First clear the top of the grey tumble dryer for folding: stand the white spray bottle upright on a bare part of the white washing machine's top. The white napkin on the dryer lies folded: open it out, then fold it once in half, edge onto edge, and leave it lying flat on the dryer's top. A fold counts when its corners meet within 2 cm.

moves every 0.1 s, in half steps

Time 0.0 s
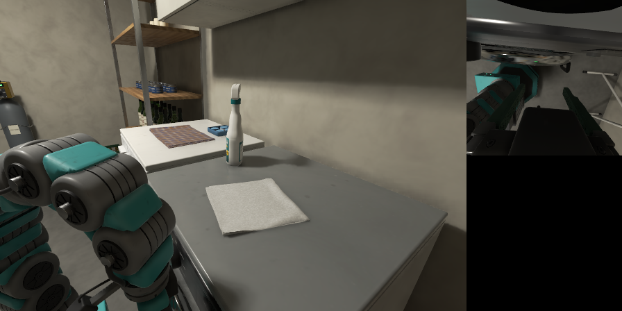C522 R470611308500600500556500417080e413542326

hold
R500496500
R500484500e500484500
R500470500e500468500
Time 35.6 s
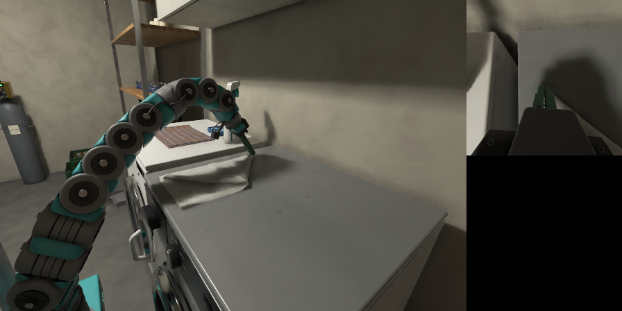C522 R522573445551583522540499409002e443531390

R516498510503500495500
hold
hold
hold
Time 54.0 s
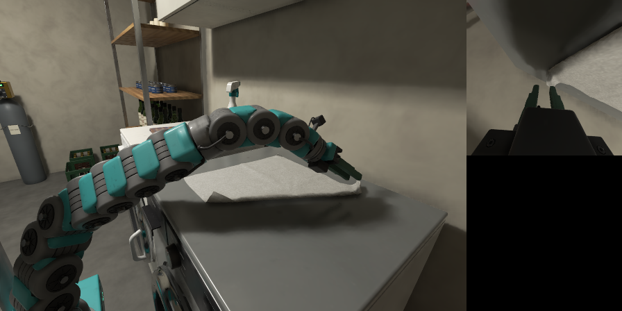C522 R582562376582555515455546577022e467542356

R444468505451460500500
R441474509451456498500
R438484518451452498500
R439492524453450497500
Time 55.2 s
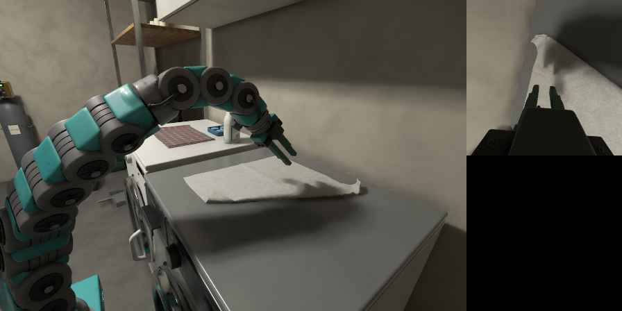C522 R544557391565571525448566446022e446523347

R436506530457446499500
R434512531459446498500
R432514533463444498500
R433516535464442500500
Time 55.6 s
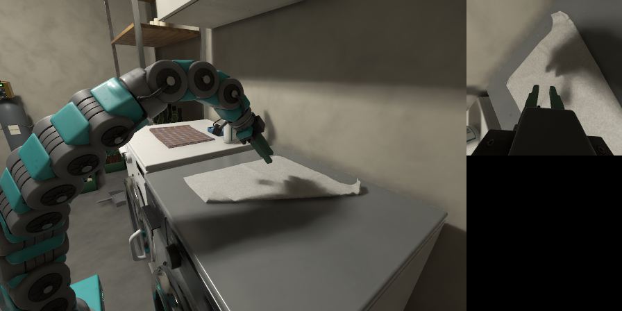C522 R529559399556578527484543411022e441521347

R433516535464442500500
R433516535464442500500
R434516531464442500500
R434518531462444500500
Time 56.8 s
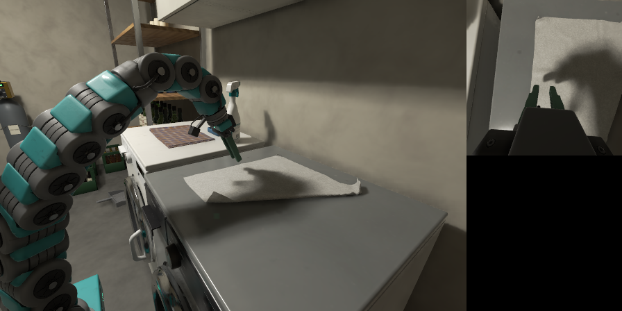C522 R505565411539589522550500413022e435518356

hold
R499500496
hold
hold
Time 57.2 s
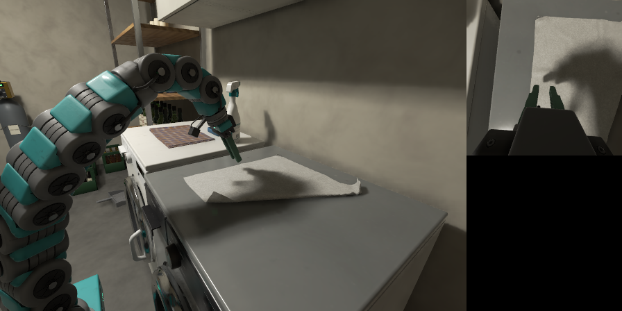C522 R505566411539589522550500413022e435518355

R500498498
hold
R502508498498500502500
R504526497497504507500
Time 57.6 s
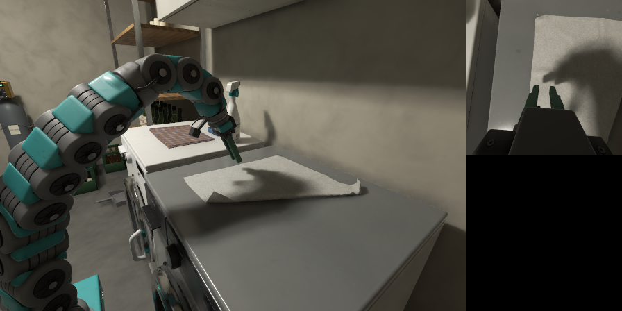C522 R506567411538590521549500413022e436519356

R504536499495508509500
R502534498495506509500
R500522498497504507500
hold
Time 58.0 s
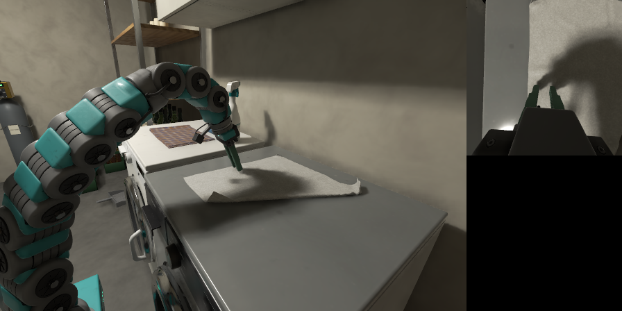C522 R506574411533593517545500411022e439521359

hold
hold
hold
R500500498
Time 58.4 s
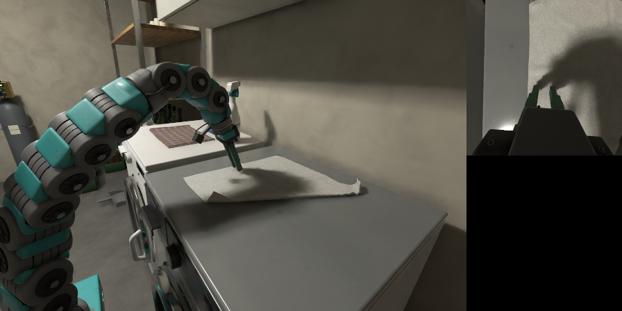C522 R506574411533593517545500411022e439521359

R500504498
R500508498
R499508496e507506493
R500498498e500500502
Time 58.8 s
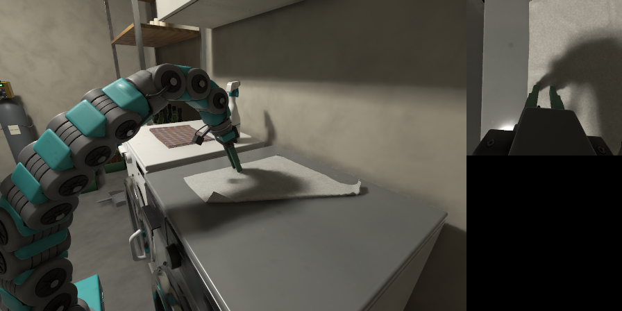C522 R506575411533593517546500411022e439521359

hold
hold
hold
hold
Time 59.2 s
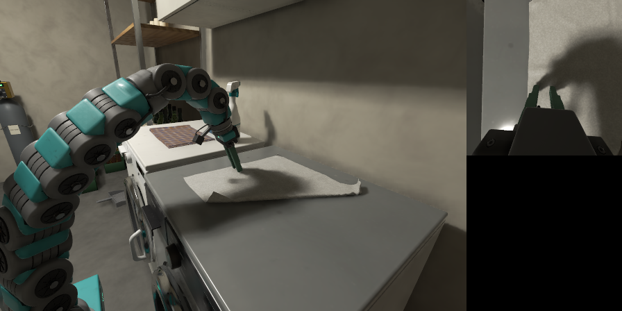C522 R506575411533593517545500411022e439521359

hold
R500498498500500500490
R499498496500500500490
R499500496500500500490
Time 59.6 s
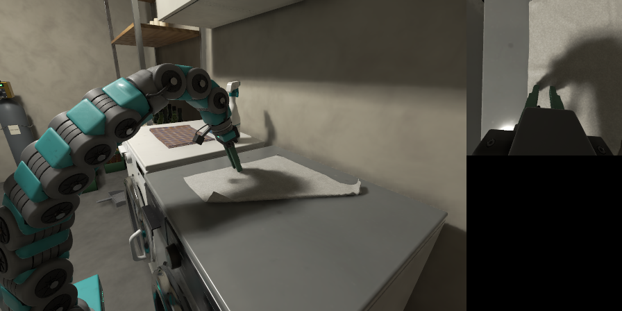C522 R506575411533593517545500411017e439521359

hold
hold
R500498498500500500503
R500498498500500500496
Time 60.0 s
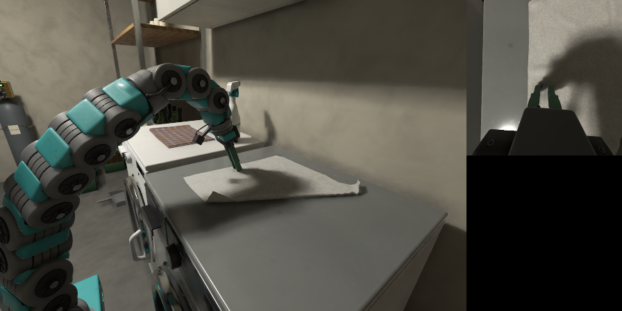C522 R507575411533593517545500411015e439521359

hold
hold
hold
R500500498500500500503
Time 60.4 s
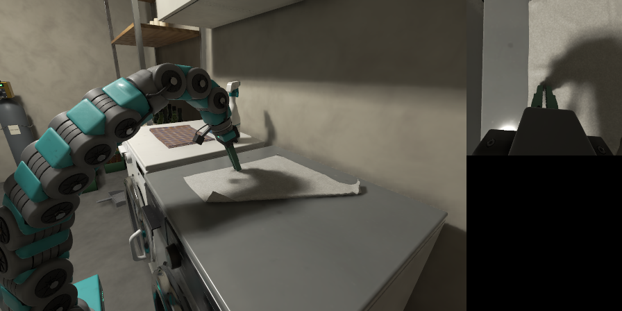C522 R507575411533593517545500411006e439521359

hold
R500498498500500500495
hold
hold
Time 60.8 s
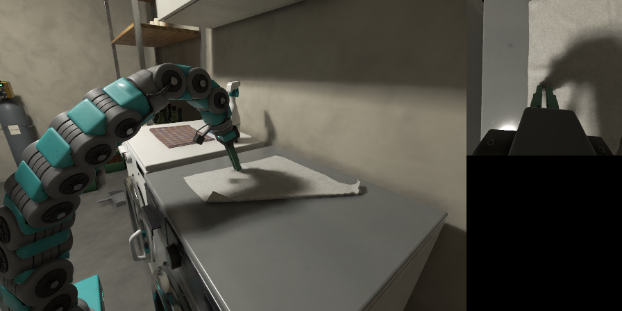C522 R507575411533593517545500411006e439521360

hold
hold
hold
hold
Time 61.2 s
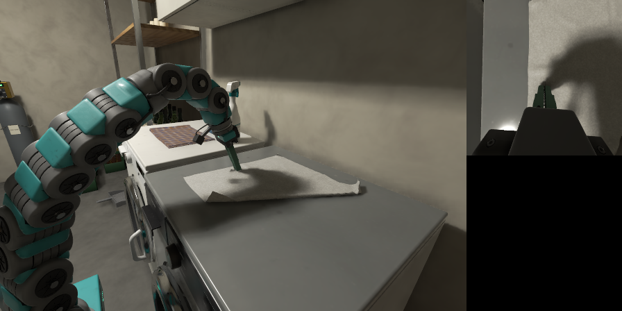C522 R507575411533593517545500411002e439521360

hold
R501484492503502495500
R501468484505502493500
R501464482505502493500
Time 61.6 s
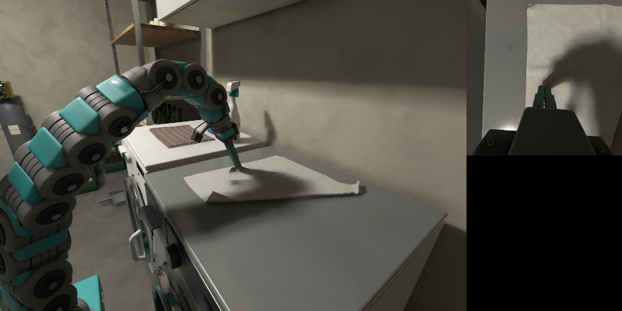C522 R507570409536591518545500410002e437520357

R502470486503502493500
R501482492
hold
R500498498
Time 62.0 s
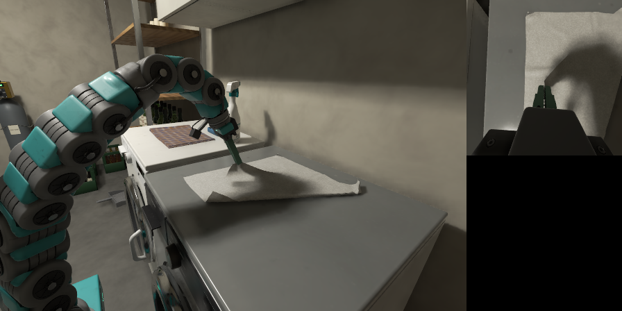C522 R507567408539590519544500410002e436518356

hold
hold
hold
R503472479503506493500
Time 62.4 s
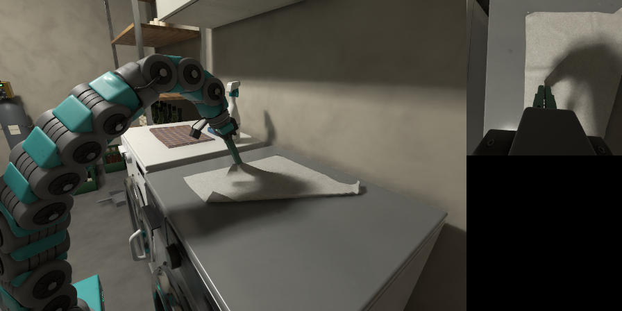C522 R507567407539590519543500410002e436518356

R506444459506512487500
R505426442507514483500
R508420436509516478500
R509418430509518478500
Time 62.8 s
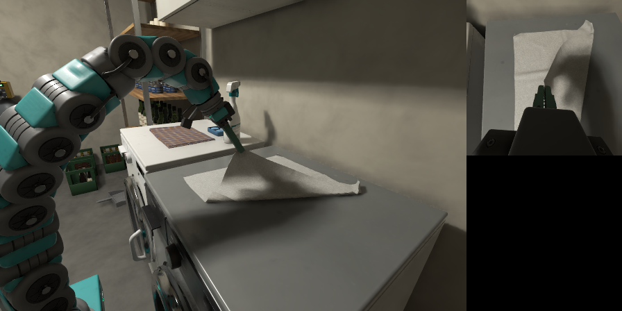C522 R508553397552584519535500406002e428514347

R510422421507516481500
R513434415503516483500
R514440411504516485500
R514444409504516487500
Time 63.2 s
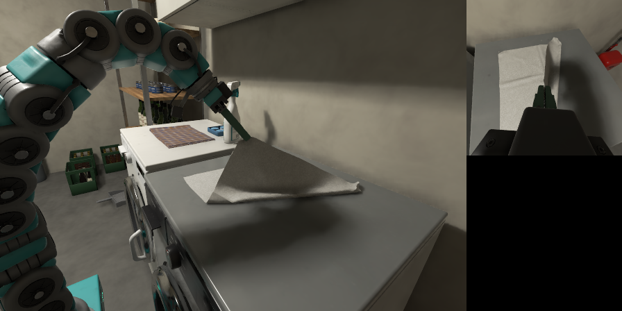C522 R511537376565575515522500402002e421511338

R513452405502516489500
R514474400499514494500
R516498398498514498500e502506451
R518514396499516504500
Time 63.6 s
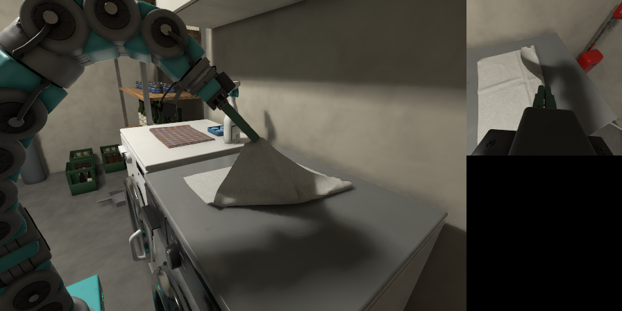C522 R514533354568572508511500401002e418511327

R516522398499516506500
R515536404500516510500
R514552411498516514500
R515564415499516518500
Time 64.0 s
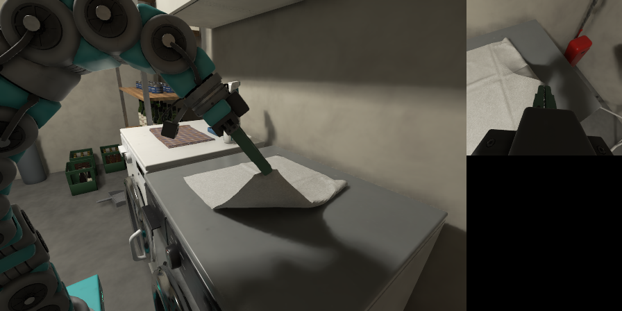C522 R518542333562578500500500400002e422513319

R512570421499514520500
R509580432500514522500
R507582444500514524500
R508572458501512522500
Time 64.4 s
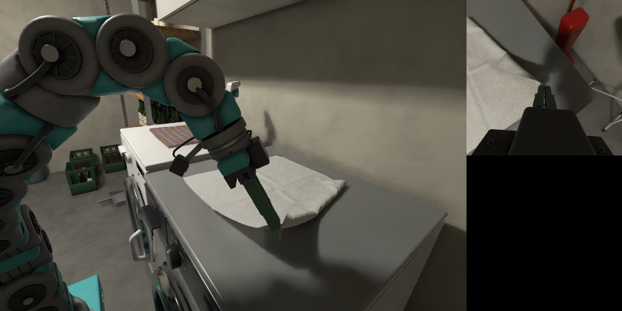C522 R520559319548588496490501401002e429518314

R506554473501510516500
R502532486499506508500
R499510494
R498500498
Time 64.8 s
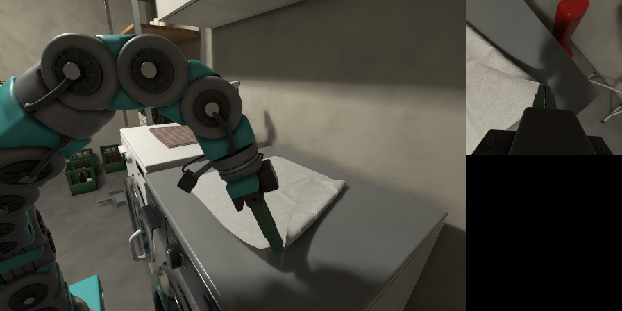C522 R521565316543590494486500401002e434521314

hold
hold
hold
hold
